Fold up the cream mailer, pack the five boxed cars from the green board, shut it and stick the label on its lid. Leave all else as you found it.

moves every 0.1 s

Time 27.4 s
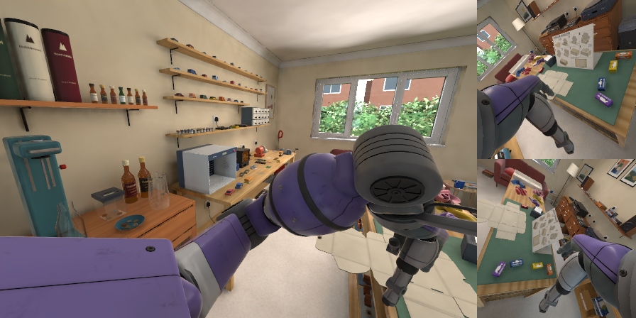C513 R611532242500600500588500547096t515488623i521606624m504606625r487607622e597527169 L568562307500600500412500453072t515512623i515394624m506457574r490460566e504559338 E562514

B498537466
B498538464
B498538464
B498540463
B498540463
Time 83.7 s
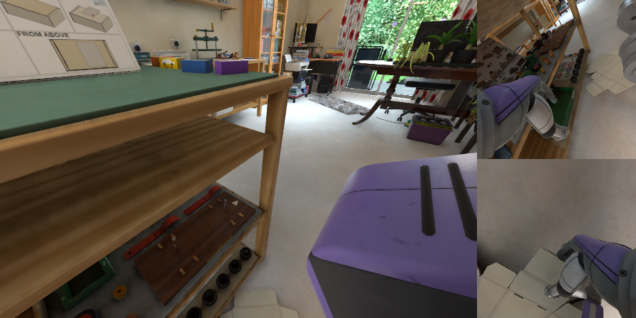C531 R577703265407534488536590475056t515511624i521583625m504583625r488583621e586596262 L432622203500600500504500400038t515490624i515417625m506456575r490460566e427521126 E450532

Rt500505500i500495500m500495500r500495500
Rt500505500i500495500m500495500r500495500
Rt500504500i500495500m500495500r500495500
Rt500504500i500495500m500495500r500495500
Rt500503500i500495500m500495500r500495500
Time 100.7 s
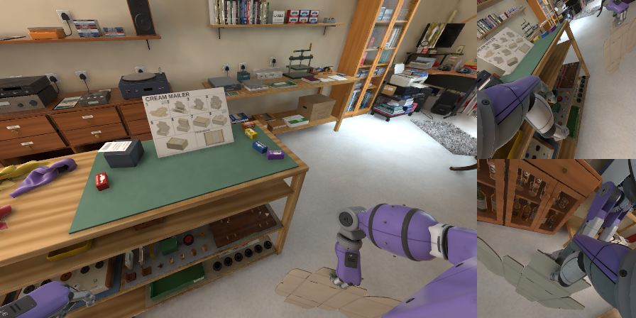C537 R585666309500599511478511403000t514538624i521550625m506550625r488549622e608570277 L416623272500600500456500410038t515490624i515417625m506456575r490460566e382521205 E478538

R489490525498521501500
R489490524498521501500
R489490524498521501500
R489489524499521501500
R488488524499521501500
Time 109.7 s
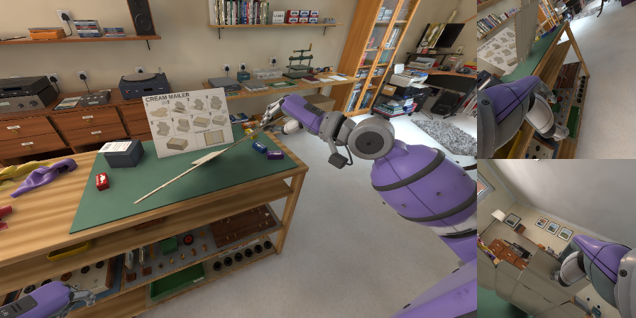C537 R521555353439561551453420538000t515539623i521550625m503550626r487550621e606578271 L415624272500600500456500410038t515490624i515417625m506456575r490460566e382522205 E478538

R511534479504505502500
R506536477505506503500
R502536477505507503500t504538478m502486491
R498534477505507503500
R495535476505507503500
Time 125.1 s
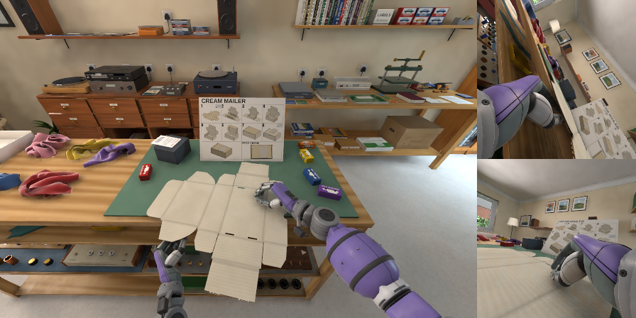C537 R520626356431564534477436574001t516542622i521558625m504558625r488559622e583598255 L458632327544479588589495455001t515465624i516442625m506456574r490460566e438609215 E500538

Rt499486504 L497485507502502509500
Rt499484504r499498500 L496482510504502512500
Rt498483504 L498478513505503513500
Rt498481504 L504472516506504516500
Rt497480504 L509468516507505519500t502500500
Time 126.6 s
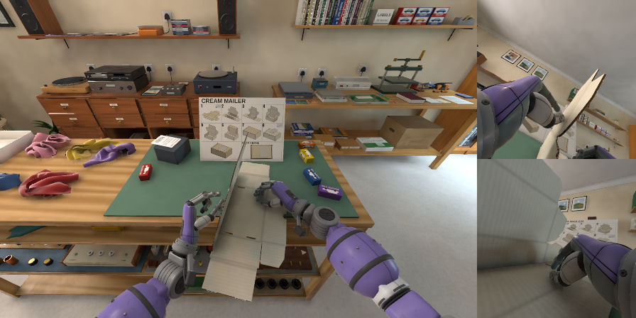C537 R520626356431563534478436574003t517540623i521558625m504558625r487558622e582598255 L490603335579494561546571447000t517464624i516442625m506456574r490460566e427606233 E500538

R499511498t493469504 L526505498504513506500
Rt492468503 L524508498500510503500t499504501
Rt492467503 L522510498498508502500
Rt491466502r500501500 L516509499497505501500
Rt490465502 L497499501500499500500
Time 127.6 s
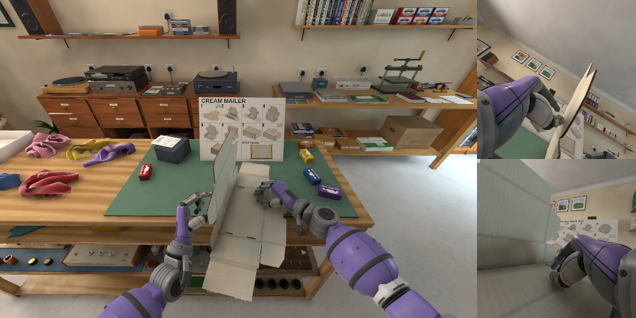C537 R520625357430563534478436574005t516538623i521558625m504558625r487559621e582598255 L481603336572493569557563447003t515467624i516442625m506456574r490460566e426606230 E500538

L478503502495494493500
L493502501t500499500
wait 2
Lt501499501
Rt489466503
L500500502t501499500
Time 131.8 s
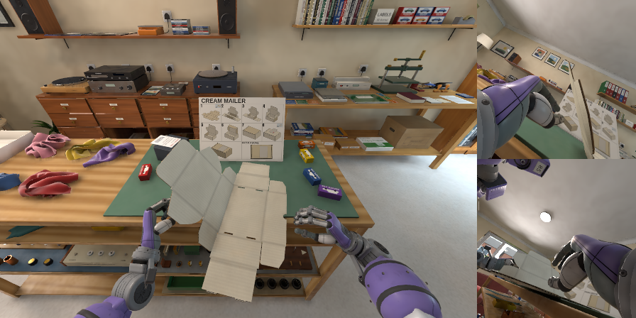C537 R546622324406523526481403518030t515524624i521570625m504570625r487569621e581601249 L456609337562510578561555444001t515465625i516442625m506456574r490460566e419603219 E500538

R485524500 L486487501492498522500
R479510505 L487488501492499523500
R479504505 L487487501492499523500
R482501505 L487487501492498523500
R486501505 L488489501492498522500
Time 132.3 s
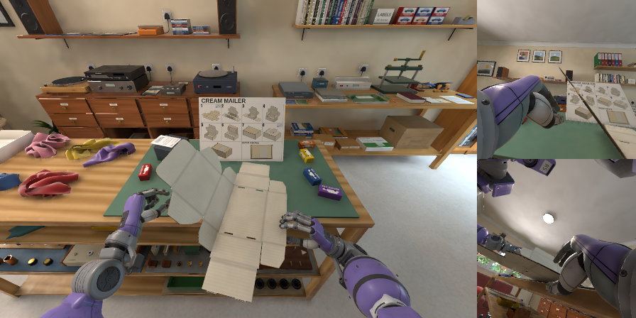C537 R537628325406522525482403516044t514517624i521576625m504576625r487577621e574601256 L449604337547547575536567435001t515465625i516442625m506456574r490460566e427605212 E500538

R487500504 L487489501492499522500
R492500502 L487490501492499522500
L487490501492500522500
L488490501492502522500
L488491500492505523500
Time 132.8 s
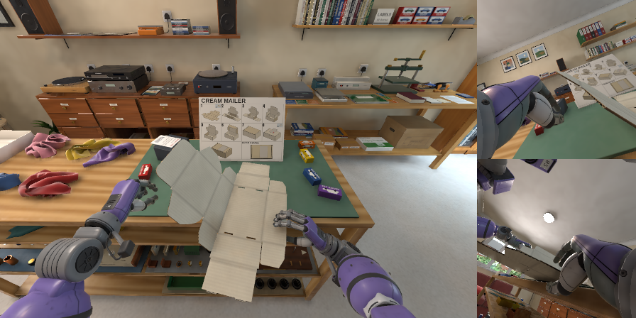C537 R533628326406522525481403516044t514517624i521576625m504576625r487577621e572601256 L440599337521572566507566425001t515465625i516442625m506456574r490460566e427606218 E500538

L488493500492508521500
L489496499492511519500
L491499499493516514500
L494503498494520509500
L496504497494523505500e450454508
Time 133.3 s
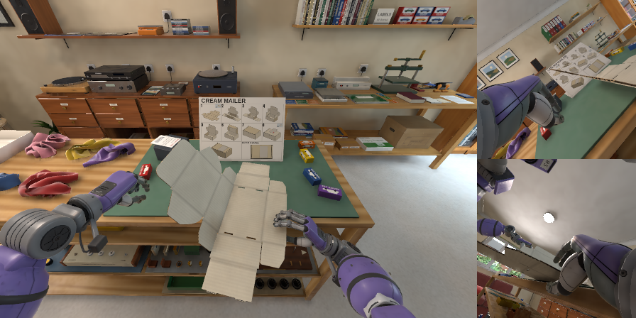C537 R533628326406522525481403516044t514517624i521576625m504576625r487577621e572601256 L435598336511585552468553421001t515465625i516442625m506456574r490460566e402591224 E500538

L497506496494524501500e459454511
L497507497494523499500e472464514
L497508498494523498500e487481518
L498508498494523498500
L499506498495522498500
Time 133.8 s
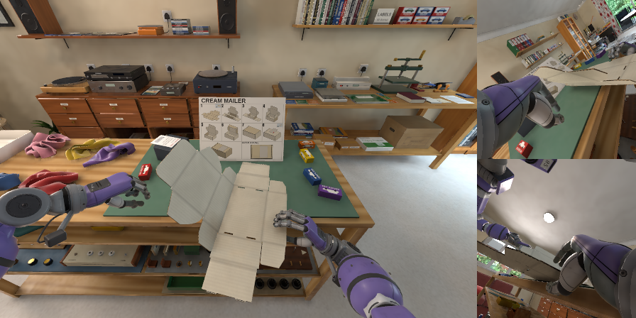C537 R533628326406522525481403516044t514517624i521576625m504576625r487577621e572601256 L434602334529590533435544438001t515465625i516442625m506456574r490460566e389576233 E500538

L500503499497514498500
hold
hold
hold
Rt501503500i500498500m500497500r500498500
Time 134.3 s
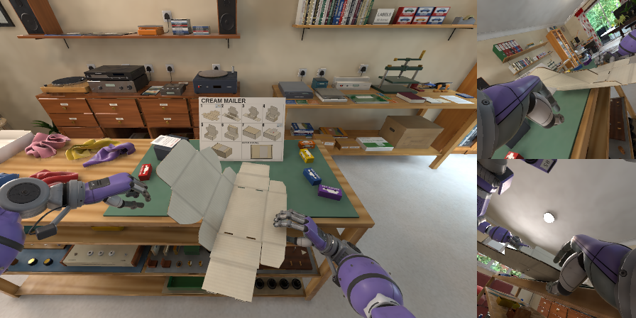C537 R533628326406522525481403516044t514517624i521576625m504576625r487577621e572601256 L434603333535590526429544445001t515465625i516442625m506456574r490460566e391577237 E500538

Rt501506500i500496500m500495500r500496500
Rm500495500r500496500
Rt500504500i500496500m500495500r500496500
Rt500503500i500496500m500495500r500496500
Rt500503500i500496500m500495500r500496500
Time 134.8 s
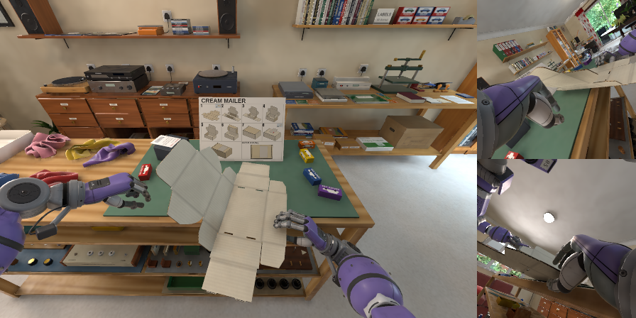C537 R533628326406522525481403516031t515524624i521570625m504569625r487571621e572601256 L434603333535590526429544445001t515465625i516442625m506456574r490460566e391577237 E500538

Rt500503500i500496500m500495500r500496500
Rt500504500i500496500m500495500r500496500
Ri500496500m500495500r500496500
Rt500504500i500496500m500495500r500496500
Rt500504500i500496500m500495500r500496500
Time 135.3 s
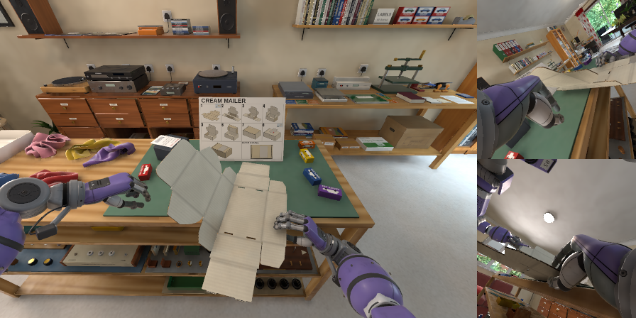C537 R533628326406522525481403516019t515528624i521564625m504561625r487565621e572601256 L434603333535590526429544445001t515465625i516442625m506456574r490460566e391577237 E500538

Rt500504500i500496500m500495500r500496500
Rt499504500i500496500m500495500r500496500
Rt499504500i500496500m500495500r500496500
Rt500504500i500496500m500495500r500496500
Rt500504500i500496500m500496500r500496500
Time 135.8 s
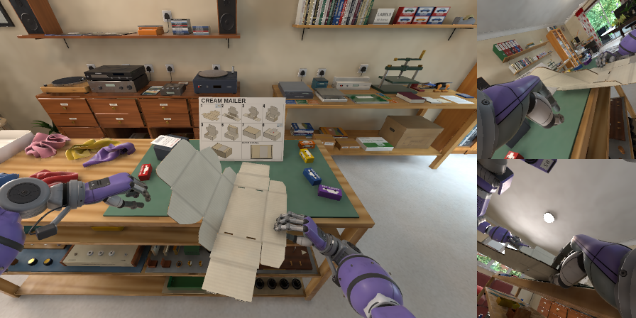C537 R533628326406522525481403516006t515534624i521558625m504553626r487558621e572601256 L434603333535590527429544445001t515465625i516442625m506456574r490460566e391577237 E500538

Rt500505500i500496500m500499499r500496500
Rt500499500i500495500r500496500
Ri500495500r500496500
Rt502517494i499493497m501493497r500493500
Rt504534485i499486492m501489495
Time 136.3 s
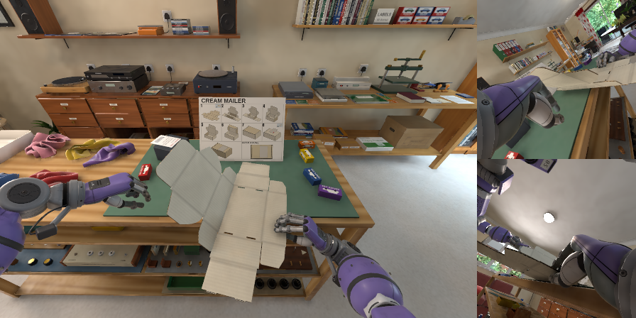C537 R533628326406522525481403516001t515536624i521550625m504552625r487553622e572601256 L434603333535590527429544445001t515465625i516442625m506456574r490460566e391577237 E500538

Rt506543475i498480487m501486493r501493497
Rt506541476i498482489r502490495
Rt506541476
R499501499i498483490r502491496
R496501495499504500500
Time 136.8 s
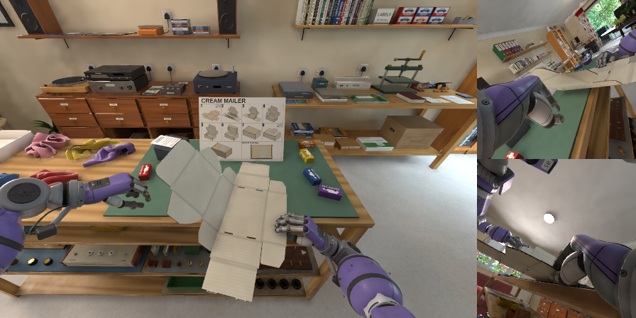C537 R533628326406522525482403515000t514538624i520549623m504551625r487552622e572601256 L434603333535590527429544445001t515465625i516442625m506456574r490460566e391577237 E500538

R492501490499508500500m501486492
R489501486499511500500 L500500499
R486501484499514500500
R483501482499517501500e487512446
R482500481499518501500e482509447
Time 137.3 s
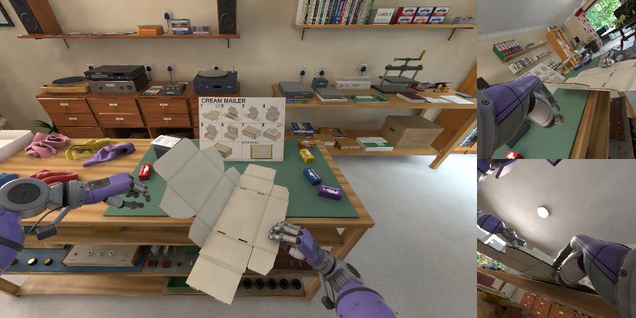C537 R527628320414522546485403519000t514538624i521549623m503552625r487552622e568609232 L434603333535590527429544445001t515465625i516442625m506456574r490460566e391577237 E500538

R481500482499518500500t508541476i499484491r502490495
R480501484499519500500
R481501487499517501500
R482501489499516501500
R484500491499514501500e475496475
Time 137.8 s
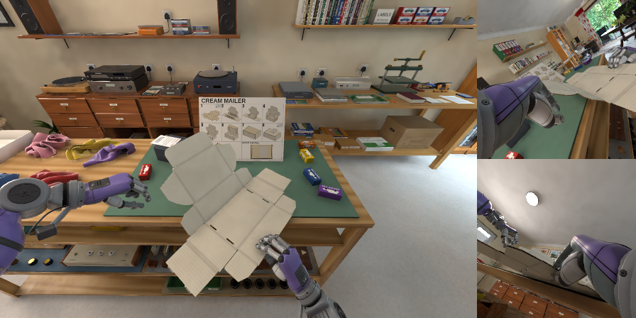C537 R517628313433522571492403522000t514538624i520549623m503552625r487553622e552610211 L434603333535590526429544445001t515465625i516442625m506456574r490460566e391577237 E500538

R488500493499511501500e486496481
R493501496
R498501499499502500500i499485492m503485491r502489494
hold
hold
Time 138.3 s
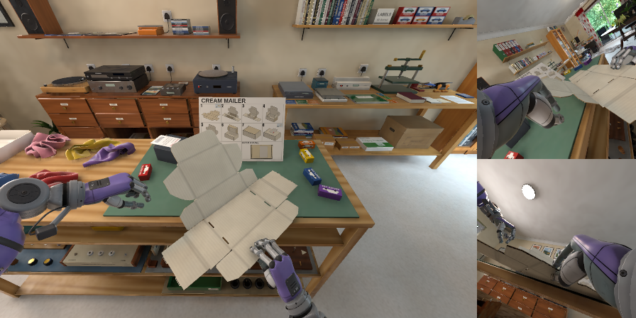C537 R514628311440522577494403523000t514538624i522549623m503552625r486552622e548609206 L434603333535590527429544445001t515465625i516442625m506456574r490460566e391577237 E500538

Rt506532484i498489495m502489494r502492496
Rt502512496i499496498m501496498r501497499
Rt500499500i499500500m500501500r500501500
Rt500499500i500501500r500501500
Rt500499500i500502500m499502500r500502500
Rt500499500i500503500m499503500r500503500
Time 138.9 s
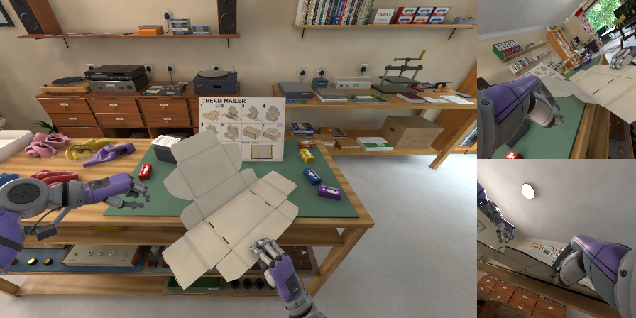C537 R514628311440522577494403524002t514535624i522551623m503553625r486554622e548609206 L434603333535590527429544445001t515465625i516442625m506456574r490460566e391577237 E500538

Rt500496499i500507500m500508499r500507499
Rt501491500i500514502m501513500r501509499
Rt501487500i500519502m501516500r501511499
Rt501486500i499518501m501515500r501513500
Rm501510500r500512500
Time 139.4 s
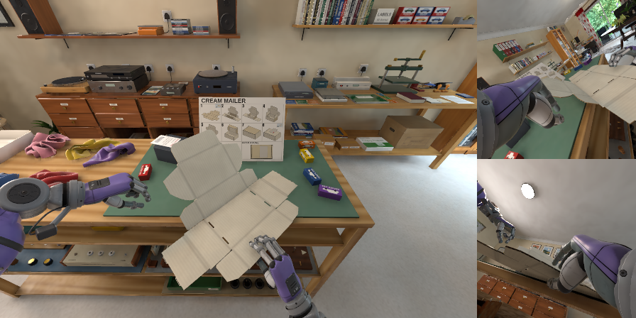C537 R514628311440522577495403524034t515522624i522571625m503571625r487568621e548609206 L434603333535590527429544445001t515465625i516442625m506456574r490460566e391577237 E500538

Rr500509500
hold
hold
hold
hold
R501501500500499500500e509500502
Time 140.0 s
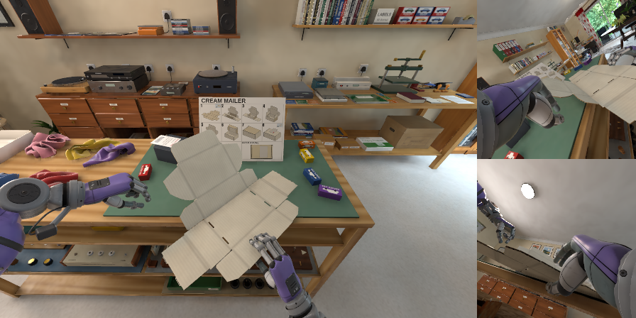C537 R514628311440522577495403524044t515517624i521576625m504576625r487577621e548609206 L434603333535590527429544445001t515465625i516442625m506456574r490460566e391577237 E500538

R509500503500492500500
R517500508500484500500
R519500511500481500500
R519500513500481500500
R518500515499481500500
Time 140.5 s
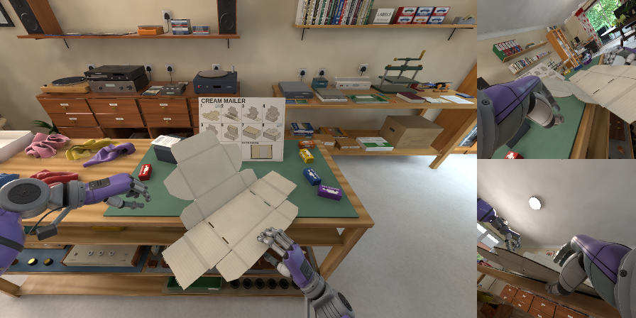C537 R521628315422522559489403521044t515517624i521576625m504576625r487577621e564610219 L434603333535590526429544445001t515465625i516442625m506456574r490460566e391577237 E500538

R517500516499481500500
R516500517500481500500
R516501518500481499500
R513501520500482499500
R510500520500483500500
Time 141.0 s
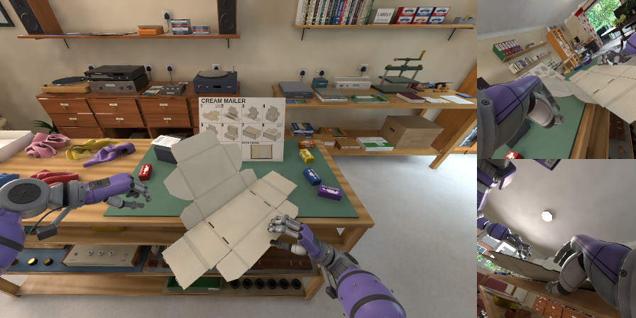C537 R529629323406522528482403516044t515517624i521576625m504576625r487577621e573604249 L434603333535590527429544445001t515465625i516442625m506456574r490460566e391577237 E500538

R506499514500488500500
R501499505499496499500
hold
R500500499
Rt500502500i500499500m500499500r500499500
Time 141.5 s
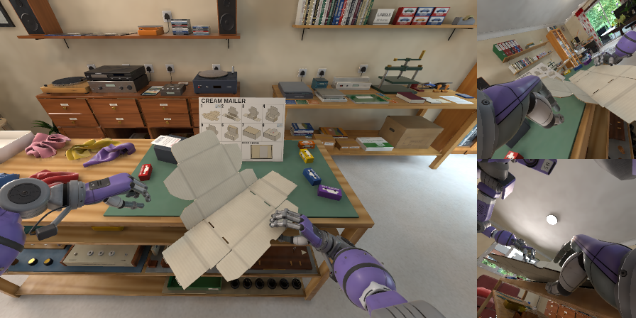C537 R530628326404522518480403515044t515517624i521576625m504576625r487577621e572599261 L434603333535590527429544445001t515465625i516442625m506456574r490460566e391577237 E500538

Rt500505500i500496500m500496500r500495500
hold
Rt500504500i500496500m500496500r500495500
Rt500503500i500496500m500496500r500495500
Rt500503500i500496500m500496500
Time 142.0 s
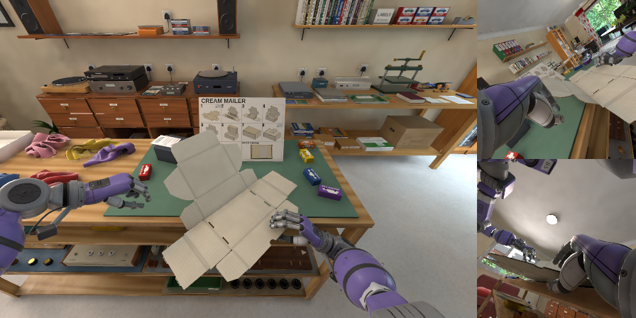C537 R530628326404522518480403515033t515523624i521571625m504571625r487570621e572599261 L434603333535590527429544445001t515465625i516442625m506456574r490460566e391577237 E500538

Rt500503500i500496500m500496500r500496500
Rt500503500i500496500m500496500r500496500
Rt500503500i500496500m500496500r500496500
Rt500503500i500496500m500496500r500496500
Rt500503500i500496500m500496500r500496500
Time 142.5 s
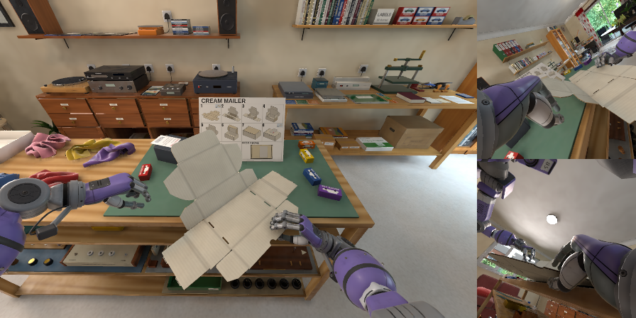C537 R530628326404522518480403515022t515527624i521564625m504565625r487564621e572599261 L434603333535590527429544445001t515465625i516442625m506456574r490460566e391577237 E500538

Rt500504500i500496500m500496500r500496500
Rt500504500i500496500m500496500r500495500
Rt500504500i500496500m500496500r500495500
Rt500504500i500496500m500496500r500495500
Rt500504500i500496500m500496500r500495500
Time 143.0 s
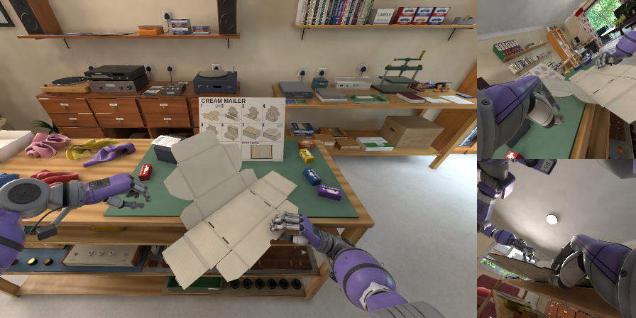C537 R530628326404522518480403515010t515532624i521558625m504558625r487557621e572599261 L434603333535590527429544445001t515465625i516442625m506456574r490460566e391577237 E500538

Rt500504500i500496500m500496500r500495500
Rt499504500i500496500m500496500r500496500
Rt499499500i500495500m500495500r501500500
Rt500504499i500498500m500499500r501498499
Rt502521492i499490495m500496497r501496498
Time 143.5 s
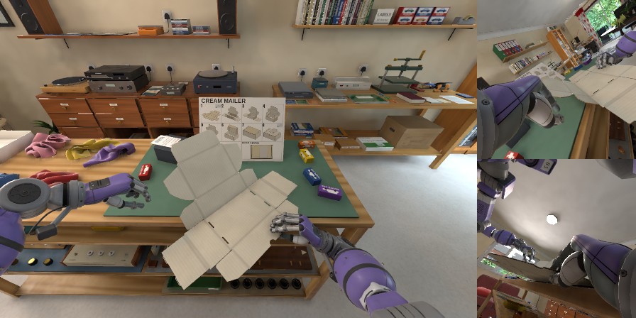C537 R530628326404522518480403515003t515534624i521552625m504553625r488553622e572599261 L434603333535590527429544445001t515465625i516442625m506456574r490460566e391577237 E500538

Rt505536482i498483490m501492494r501495498
Rt506540477i498480488m501489493r501493497
Rt506538478i498481489
Ri497480489m500489494
hold
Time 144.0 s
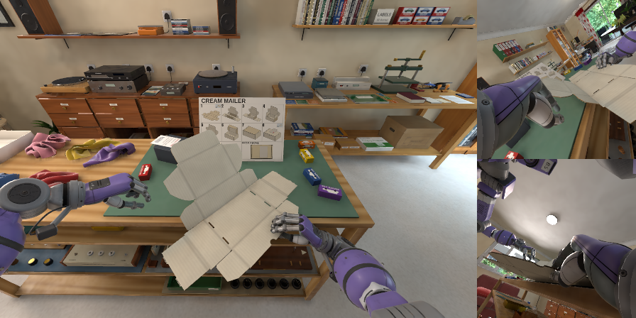C537 R530628326404522518480403515000t515539623i521550624m505552624r488553622e572599261 L434603333535590527429544445001t515465625i516442625m506456574r490460566e391577237 E500538

Re504498501
hold
R499501498500502500500
R497501494500506500500e510511473
R494501490499510500500e512515459 L509500503500503500500
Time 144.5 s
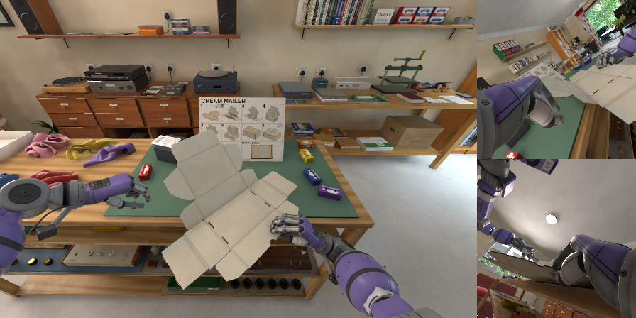C537 R530628325405522522481403515000t515539623i521551624m504552624r488553622e575600256 L434603333535590526429544445001t515465625i516442625m506456574r490460566e391577237 E500538

R492501488499513500500 L525501507500509501500
R491501487500516500500 L535502511500512502500
R488501486500518500500 L538502513500513502500
R486500486499519500500r501492496 L538502512500514501500
R485500487499520501500 L538502511499514501500
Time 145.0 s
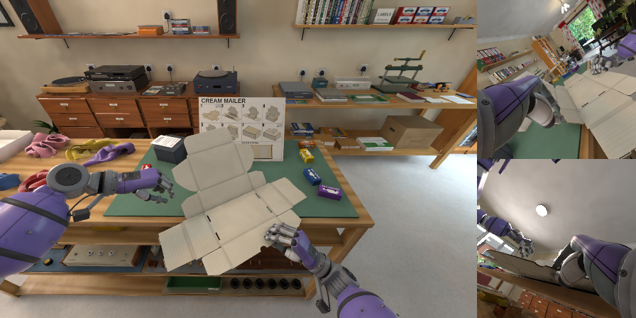C537 R524628319416522549486403520000t515539623i521550624m504553624r488553622e573607230 L452604338538591518418542462001t515465625i516442625m506456574r490460566e399581252 E500538

R485500488500520501500 L538502511499513502500
R484500490500519500500 L538501512500513502500
R484500492499518500500e470502467 L538502512500513501500
R484501493500517500500e469500473 L539502512499513501500
R487501495500515500500 L538502512499513502500
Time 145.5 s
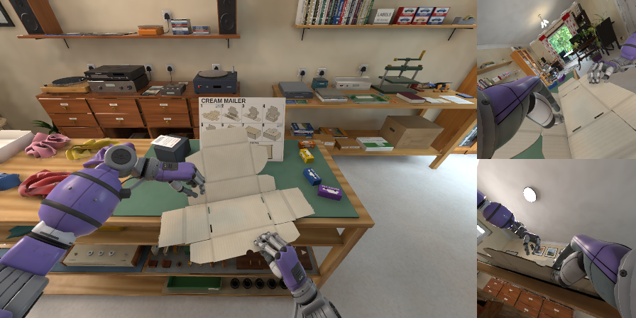C537 R516628315436522574493403523000t515539623i521550624m504552624r487553622e558610212 L473606344538592507409539483001t515465625i516442625m506456574r490460566e414581271 E500538

R489500497499513501500 L539502512500514502500
R492500498499509501500 L531502509500511501500
R496500499 L514500504
R499501499500501500500
hold
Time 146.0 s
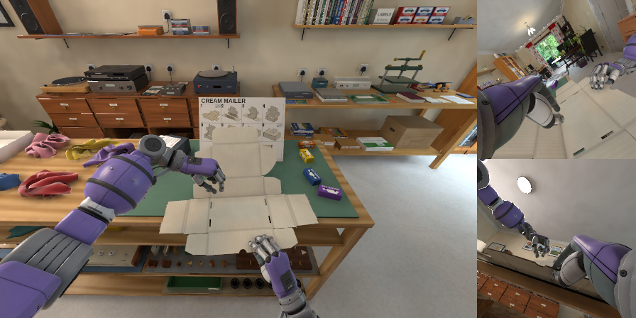C537 R513628314447522582497403524000t515539623i521550624m504552624r487553622e549609207 L485606348537593501407537497001t515465625i516442625m506456574r490460566e425579281 E500538

R500500500
hold
hold
Re507500500
Re512500501
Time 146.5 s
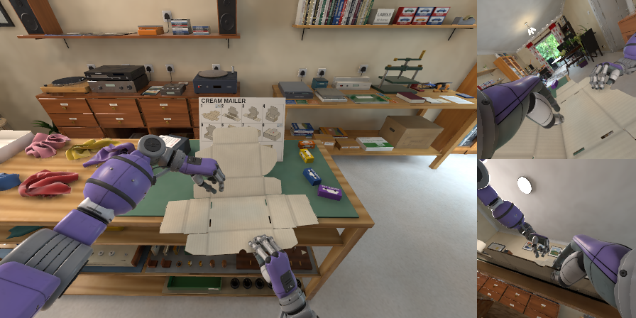C537 R513628314447522582497403524000t515539623i521550624m504552624r487553622e550609207 L485606348537593501407537497001t515465625i516442625m506456574r490460566e425579280 E500538

Re510500500
R500500498500503500500
R500500496499506500500
R500500494499508500500
R500501494500507501500e488497490
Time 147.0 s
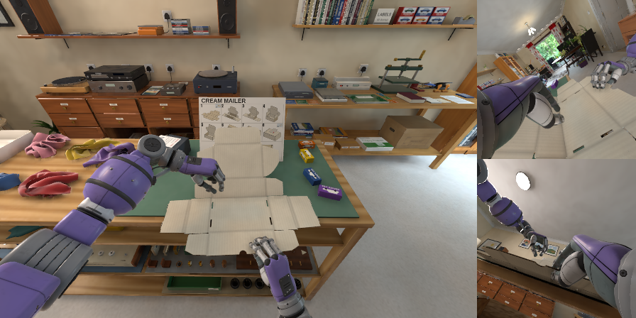C537 R513628313453523585498403525000t515539623i521550624m504552624r487553622e549608204 L485606348537593501407537497001t515465625i516442625m506456574r490460566e424579280 E500538

R500501497500504501500t507537479i499481490m501489495r501491496e495498496
hold
hold
hold
L517514499
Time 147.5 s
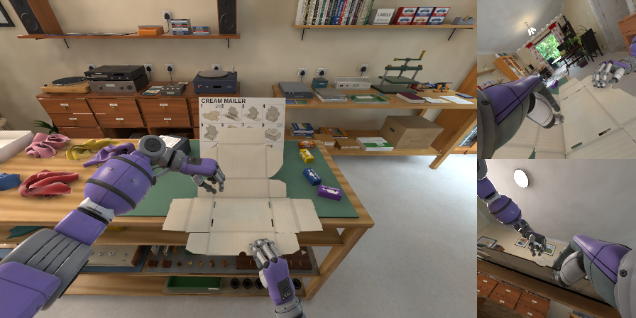C537 R513628312455522587499403524000t514539623i520550624m504552625r487553622e548608203 L485606348537593501407537497001t515465625i516442625m506456574r490460566e425579280 E500538

L531528497
L528533497
L515528499
L505523500
Rr502490495 L502519501
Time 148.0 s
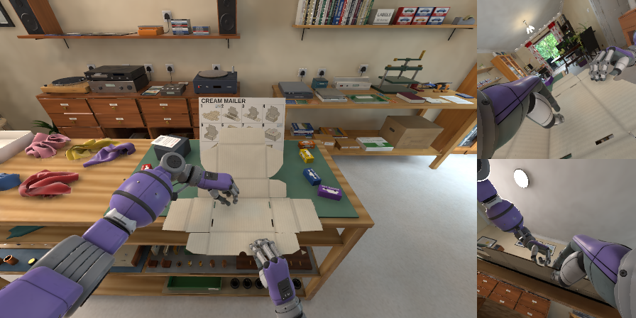C537 R513628312455522587499403524000t514539623i520550624m504552625r487553622e548608203 L496621347538593501407538497001t515465625i516442625m506456574r490460566e433584280 E500538

L500514500
L500511500
L500508500
L501510499t499502500
hold
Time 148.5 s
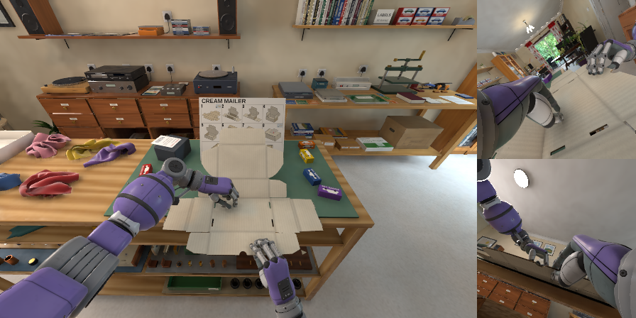C537 R514629313455522587499403524000t514539623i520550624m504552625r487553622e548608203 L496625347538593502407538497000t516461623i516442625m506456574r490460566e434584280 E500538

Lt498505501
Lt498507502
L502507499t498509503
Rt505529486i500486493m501492495r502492496 Lt498510503
Rt502510497i500495498m500497499r501497499 Lt498511504
Rt500499500i501500500m500501500r500501500 Lt498512504
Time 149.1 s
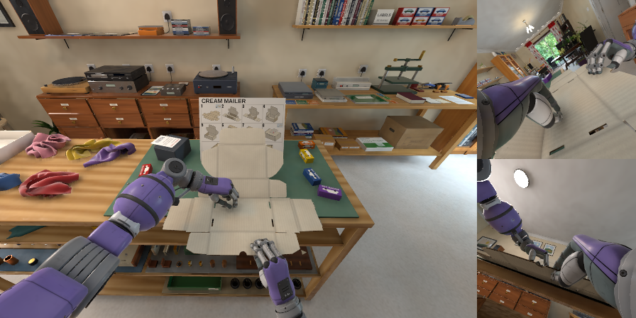C537 R513629313455522587499403524000t514538624i517550624m504552624r487553622e548608203 L496626347538593501407538497000t516460623i516442625m506456574r490460566e435585280 E500538

Rt501499500i502501500 Lt497513504
Rt500499499i501502500m500502500r500502500 Lt497514503
Rt500499499i500503500m500502500r500502500 Lt497515503
Rt501496500i500507501m500507500r500507500 Lt497516503
Rt501489500i500513501m500513500r500509499 Lt497516503
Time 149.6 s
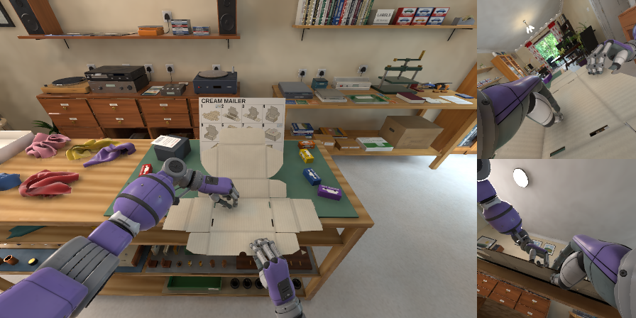C537 R513629312455522587500403525006t514534623i520555624m504556625r487557622e548608203 L496625347538593501407538497000t516461624i516442625m506456574r490460566e434585280 E500538

Rt501485501i501517501m500516500r501513499 Lt497517503
Rt500484501i501518501m500517501r501515500 Lt497518503
Rt500490501r500513500
Rm500506500r500508500 Lt496519503
Ri500502500r500504500
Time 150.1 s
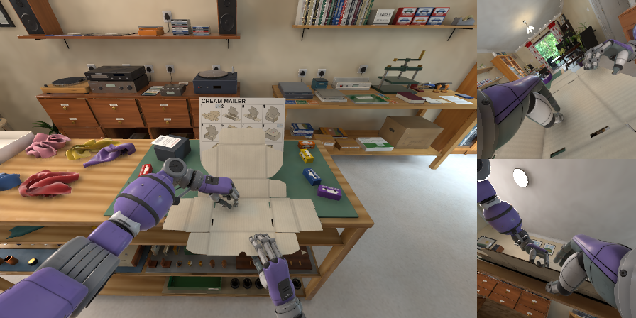C537 R513629312455522587500403525046t515516625i521576626m504577626r487577621e547608203 L496625347538593501408538497000t516462624i516442625m506456574r490460566e435585280 E500538

Ri500501500 Lt496520503
hold
Lt496521503
hold
R500501501 Lt496521502
R501502500 Lt496522502
R507502490500496500500e505499493
R512502480499491499500e511497486
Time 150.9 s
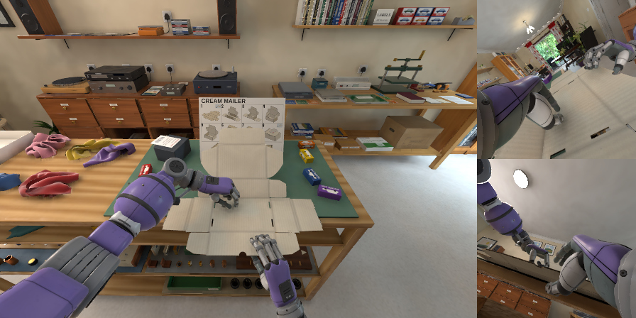C537 R515629310453522586499403524047t515515625i521577626m504578625r488578621e548608202 L497625347538592501408538497000t515464623i516442625m506456574r490460566e435585280 E500538

R513501478497487496500e523495485 Lt496522503
R511500481494484492500 Lt496522504
R505499488491482487500
R500498493489480483500e554491504 Lt496522504
R498498497489480482500
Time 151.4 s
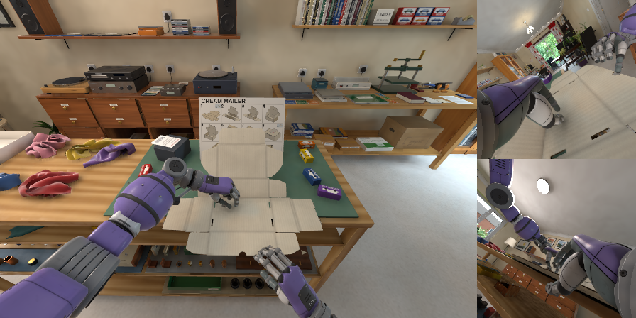C537 R518629301436543564472410533047t515515625i521577626m504578625r488578621e570604198 L497625347538592501408538497000t515464624i516442625m506456574r490460566e434585280 E500538

R497497499489481482500 Lt496523503
R497497499488481482500 L498511500
R497498499489482483500
R499499500493489490500
Lt495523502
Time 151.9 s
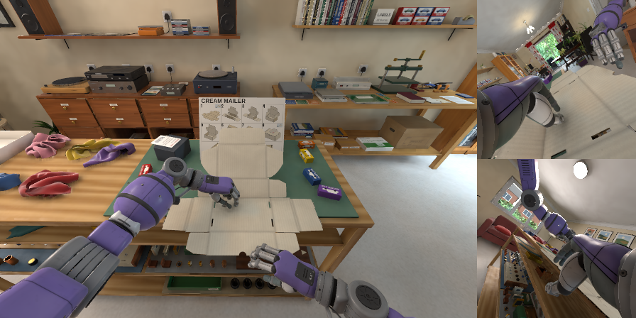C537 R517629298438571533437430534047t515515625i521577626m504578625r488578621e600593217 L497624347538592501408538497000t516464625i516442625m506456574r490460566e434584280 E500538

hold
R500500501500500500500
Lt495523501
hold
Rt500497500i500505500m500495498r500499500
